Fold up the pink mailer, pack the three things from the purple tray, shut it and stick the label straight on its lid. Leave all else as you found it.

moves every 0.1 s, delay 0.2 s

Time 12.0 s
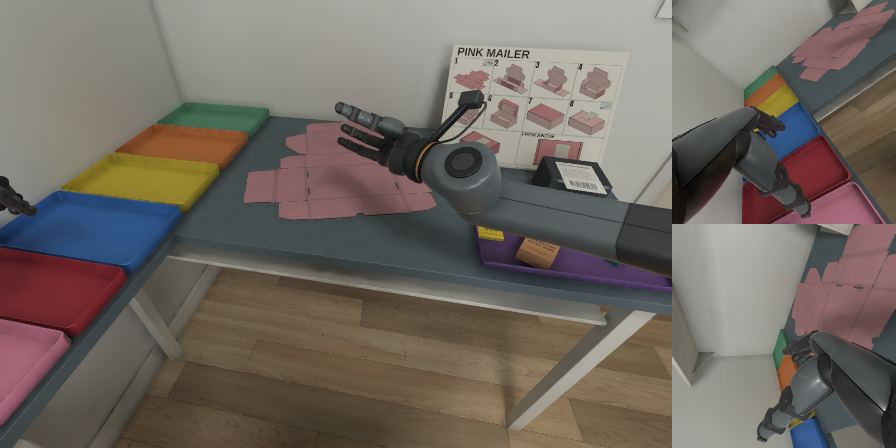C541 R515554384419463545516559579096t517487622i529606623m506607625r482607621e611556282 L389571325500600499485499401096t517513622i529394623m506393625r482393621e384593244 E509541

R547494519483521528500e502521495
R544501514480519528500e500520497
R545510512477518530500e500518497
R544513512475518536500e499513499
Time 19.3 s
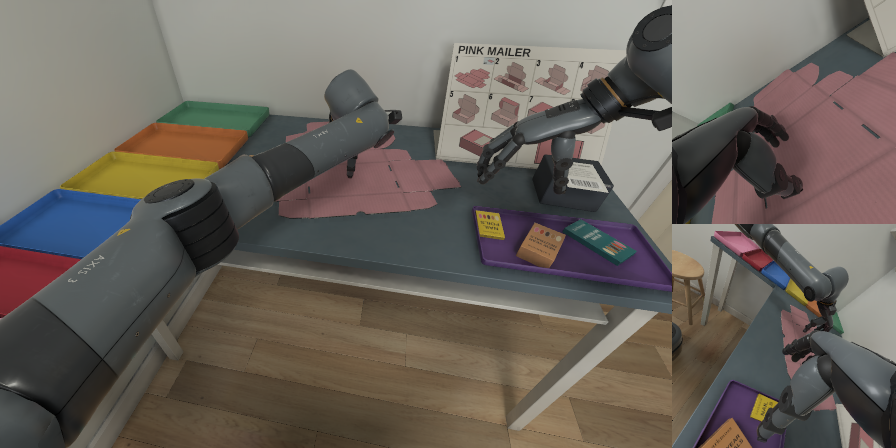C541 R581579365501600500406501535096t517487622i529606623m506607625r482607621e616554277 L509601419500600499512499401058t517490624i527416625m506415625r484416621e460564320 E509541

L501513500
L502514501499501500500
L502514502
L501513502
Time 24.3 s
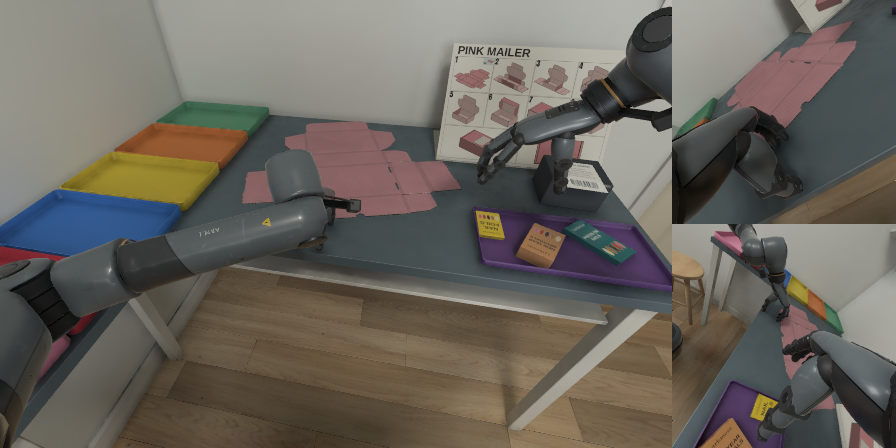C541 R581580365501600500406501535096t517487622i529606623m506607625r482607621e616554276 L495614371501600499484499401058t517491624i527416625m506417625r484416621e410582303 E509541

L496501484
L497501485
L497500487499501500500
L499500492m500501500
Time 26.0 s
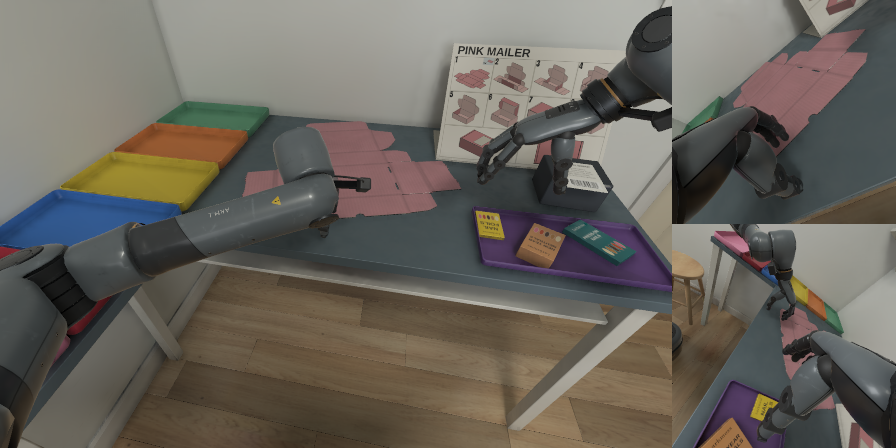C541 R581579365501600500406501535096t517487622i529606623m506607625r482607621e616554277 L499607379500600498493498400058t517491624i527416625m506416624r484416621e421579311 E509541

L511499538501494500500e531489514
L511499537501493500500
L512500536501494500500
L511501535501495500500
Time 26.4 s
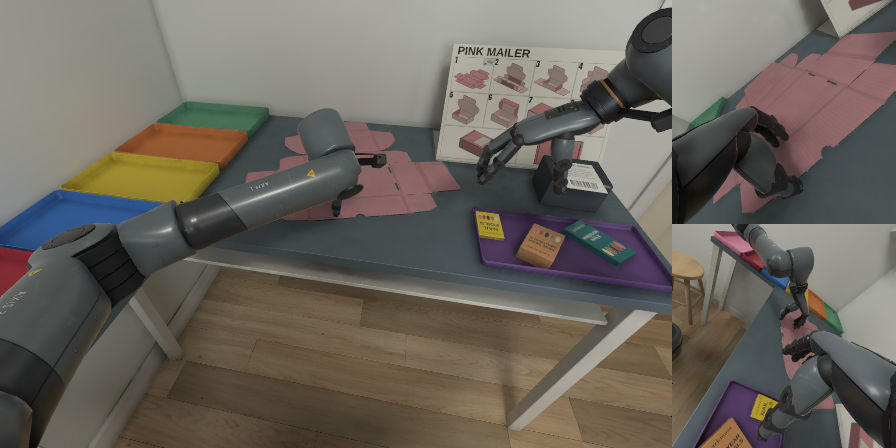C541 R581580365501600500406501535096t517487622i529606623m506607625r482607621e616554276 L504607396500600498502498400058t517491624i527416625m506416624r484416621e435575317 E509541

L510503534501496500500
L509508533501497500500
L507514529501497500500
L503518519
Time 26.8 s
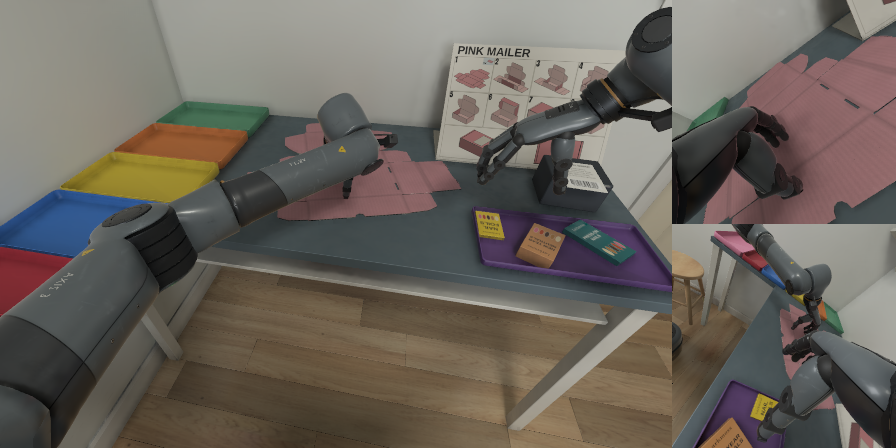C541 R581580365501600500406501535096t517487622i529606623m506607625r482607621e616554277 L508608411500600498509498400058t517491624i527416625m506416624r484416621e453570319 E509541

L500519508502499500500
L499513502
L499510500
hold
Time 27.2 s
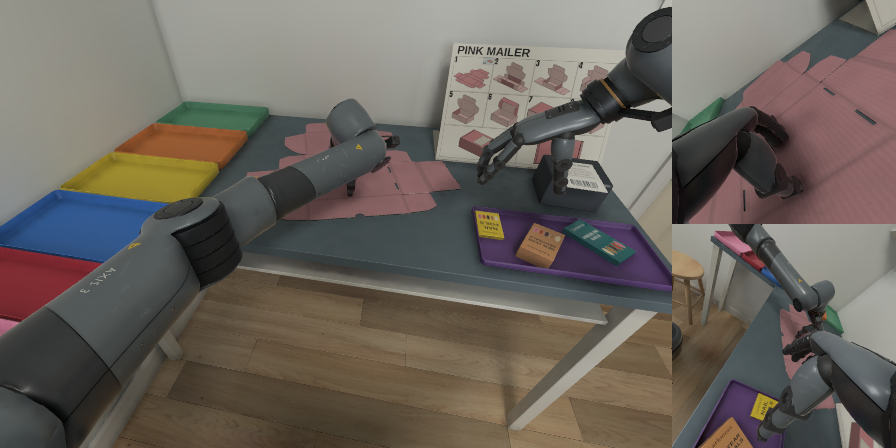C541 R581579366501600501406501535096t517487622i529606623m506607625r482607621e616554277 L510613419500600499511499401058t517491624i527417625m506416624r484416621e461570319 E509541

L499510501500500500500m500499500
L499510500
L498510497i500499500
L497510493500501500500i500499500
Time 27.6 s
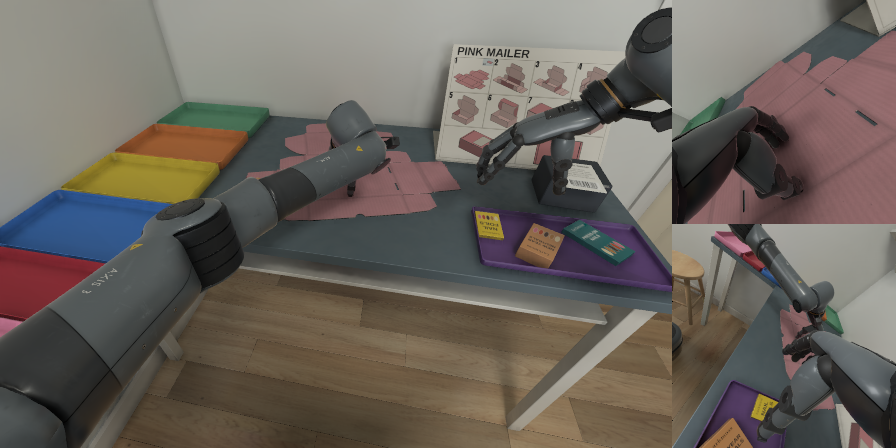C541 R581579366501600501406501535096t517487622i529606623m506607625r482607621e616554277 L510613419501600499511499401058t517491624i527417625m506417624r484416621e461570319 E509541

L495510490500502501500t500501500m500500501
L494510487500502501500t499504500
L493509486t497507500e476508499
L493509486499502500500t497508500
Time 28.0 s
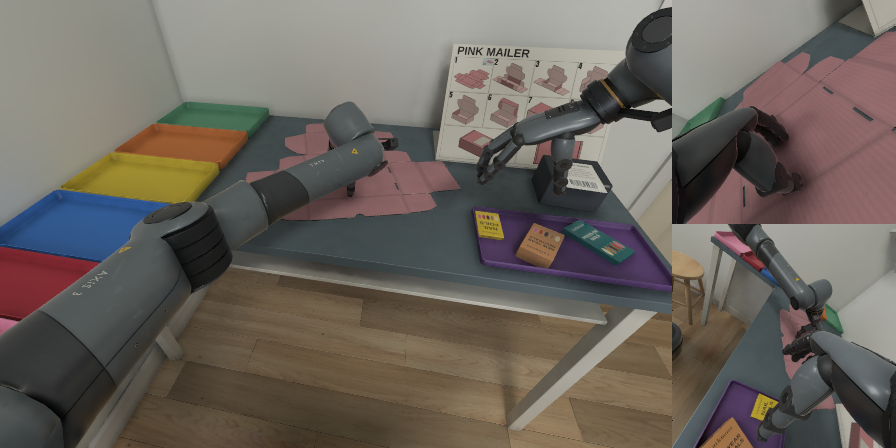C541 R581580365501600501406501535096t517487622i529606623m506607625r482607621e616554277 L509613416501600499510499400054t519485623i527416625m506414624r484416621e453573319 E509541

L493510487499502501500t497508500m500502500
L494509487499502501500t498508500m500503500
L494509488m500504500
L494509490499501500500t498508500
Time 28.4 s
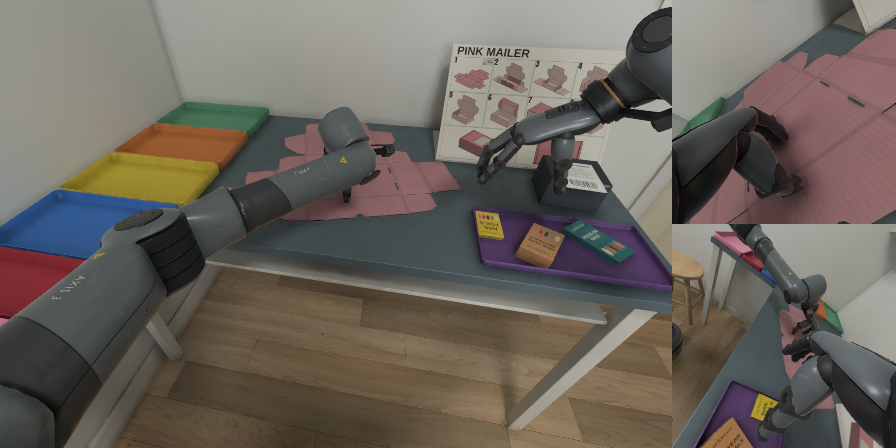C541 R581579365501600501406501535096t517487622i529606623m506607625r482607621e616554277 L507613410500600500507500400056t518488623i527416625m506414625r484416621e445575319 E509541

L496509493m500503500
Lt498507500
Lt498506500m500503500
hold
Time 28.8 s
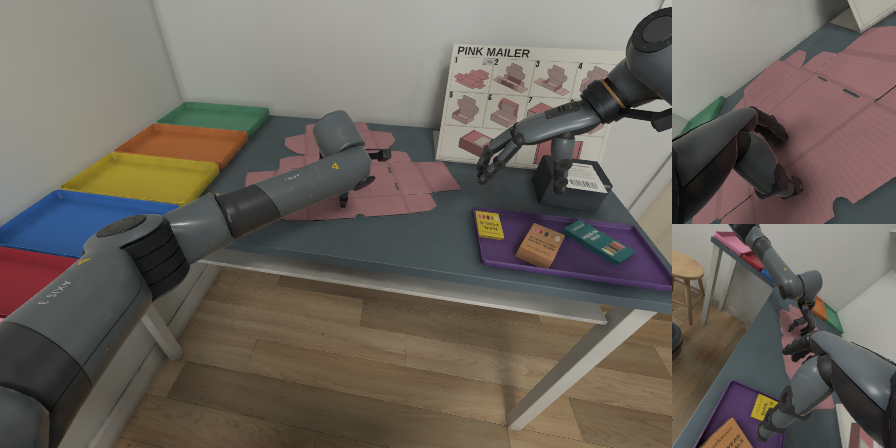C541 R581580365501600501406501535096t517487622i529606623m506607625r482607621e616554277 L506613407501600500506500400059t517491624i527416625m506415625r484416621e442576318 E509541

L498507498t498509500i500497500m500499500r500497500
L494497499499501501500t498515499i501491500m500492500r499491500
L488486501499502500500t499520497i501486500m500484500r499487500
L480481504500502500500t501515498i501486501m500480500r499484500
L472486506500502500500i501489500m500484500r499486500
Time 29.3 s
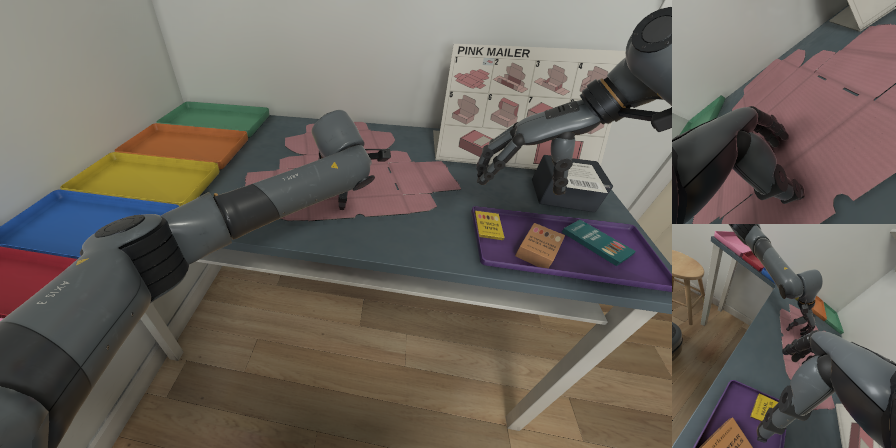C541 R581580365501600500406501535096t517487622i529606623m506607625r482607621e616554276 L504612407500600499505499400075t515502623i527410625m506411625r484410621e440574318 E509541

L464490509500503500500t502502500m500492500
L458493512500503500500i500495499r500495500e475494496
L455496512500502500500e475494495
L455498511500502500500e478496494
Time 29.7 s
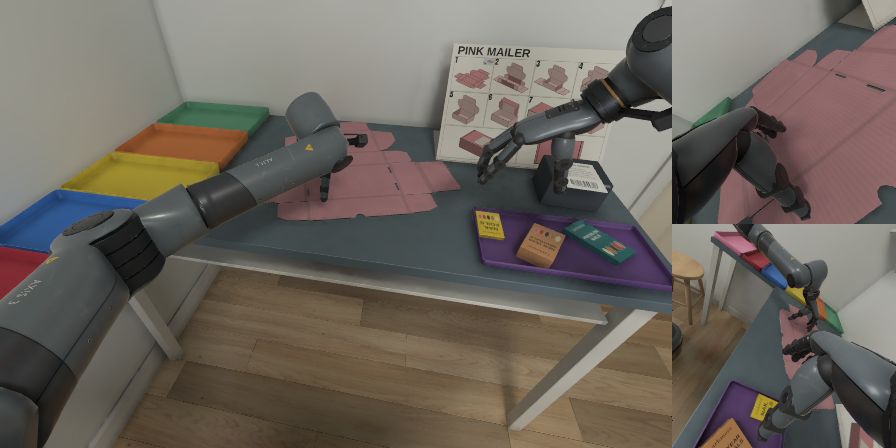C541 R581579365501600500406501535096t517487622i529606623m506607625r482607621e616554277 L491606410500600499501499400096t517514621i529397625m506393625r482394621e431572316 E509541

L457499510500503500500e480497493
L459501509e482498493
L461504508500502500500
L463506507500502500500
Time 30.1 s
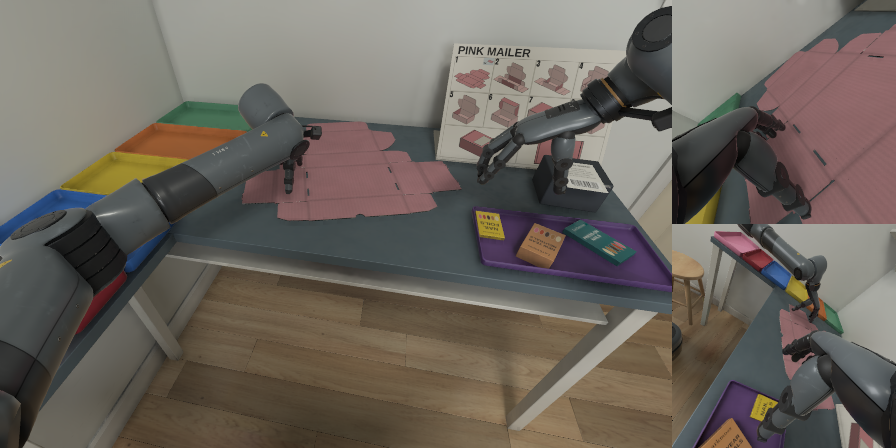C541 R581579365501600500406501535096t517487622i529606623m506607625r482607621e616554277 L471605415500600499497499400096t517514622i529394623m506393625r482393621e422571314 E509541

L465507505500502500500
L470507503
L481504502
hold
